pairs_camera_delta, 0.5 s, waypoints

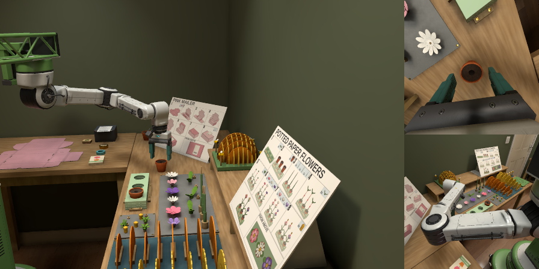R -195 104 1707, 0 96 29, -96 -8 27, 75. Base. Camera 1445, -1 -96 -29

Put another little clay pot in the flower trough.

position x=-1 y=+12 z=+4 rotation rx=-0.1 ry=+0.1 rz=-0.5 | base forward=+0 left=+0 turn_left=+0.0
